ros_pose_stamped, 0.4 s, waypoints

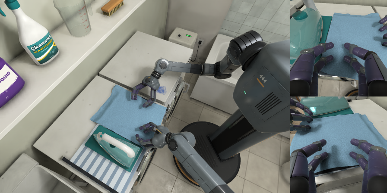R 550 -317 34, 67 47 -57, 57 -82 0, 70, tips 22 -44 176, 22 44 176, -22 44 176, -22 -45 176. L 601 -106 34, 61 -53 -59, -66 -75 0, 28, tips 22 24 176, 22 -23 176, -22 -25 176, -22 26 176. Camera 683 194 909, -17 -52 -84, -96 29 1
right_pose: {position: {x: 0.5504, y: -0.3173, z: 0.0340}, orientation: {x: -0.846, y: -0.265, z: -0.442, w: 0.138}}
right_gripper: {position: 0.0696}
right_thumb: {thumb_x: 0.0221, thumb_y: -0.0443, thumb_z: 0.1760}
right_index: {index_x: 0.0221, index_y: 0.0444, index_z: 0.1760}
right_middle: {middle_x: -0.0221, middle_y: 0.0443, middle_z: 0.1758}
right_ring: {ring_x: -0.0221, ring_y: -0.0448, ring_z: 0.1759}
left_pose: {position: {x: 0.6008, y: -0.1063, z: 0.0343}, orientation: {x: 0.834, y: -0.312, z: 0.425, w: 0.161}}
left_gripper: {position: 0.0284}
left_thumb: {thumb_x: 0.0221, thumb_y: 0.0241, thumb_z: 0.1761}
left_index: {index_x: 0.0221, index_y: -0.0235, index_z: 0.1760}
left_middle: {middle_x: -0.0221, middle_y: -0.0254, middle_z: 0.1760}
left_ring: {ring_x: -0.0221, ring_y: 0.0259, ring_z: 0.1763}

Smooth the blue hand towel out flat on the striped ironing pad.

right_pose: {position: {x: 0.5489, y: -0.3195, z: 0.0570}, orientation: {x: -0.847, y: -0.266, z: -0.440, w: 0.137}}
right_gripper: {position: 0.0698}
right_thumb: {thumb_x: 0.0221, thumb_y: -0.0446, thumb_z: 0.1761}
right_index: {index_x: 0.0221, index_y: 0.0448, index_z: 0.1760}
right_middle: {middle_x: -0.0221, middle_y: 0.0453, middle_z: 0.1759}
right_ring: {ring_x: -0.0221, ring_y: -0.0460, ring_z: 0.1760}
left_pose: {position: {x: 0.5981, y: -0.1034, z: 0.0575}, orientation: {x: 0.835, y: -0.313, z: 0.424, w: 0.160}}
left_gripper: {position: 0.0294}
left_thumb: {thumb_x: 0.0221, thumb_y: 0.0246, thumb_z: 0.1764}
left_index: {index_x: 0.0221, index_y: -0.0242, index_z: 0.1762}
left_middle: {middle_x: -0.0221, middle_y: -0.0278, middle_z: 0.1772}
left_ring: {ring_x: -0.0221, ring_y: 0.0271, ring_z: 0.1767}
